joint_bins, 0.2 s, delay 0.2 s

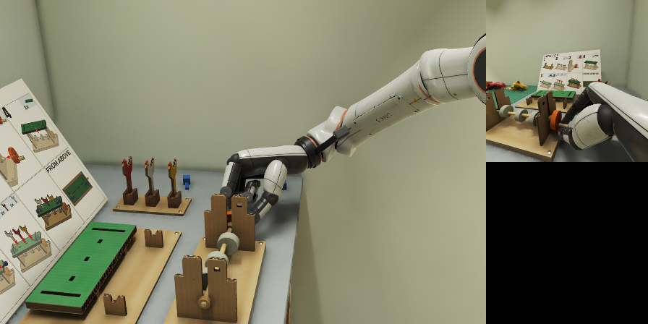R joints 47 17 108 47 91 -106, 565 -157 40, 17 71 -69, 94 8 32, 0, tips 22 53 176, 23 78 178, 9 64 89, -14 61 79, -31 59 72. Torso joints 257. Base. Camera 301 630 534, 27 -87 -41, -96 -29 -1

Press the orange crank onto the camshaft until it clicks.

128 127 129 128 128 128 0 128 130 127 128 127 128 128 128 128 128 128 128 128 128 128 128 128 128 128
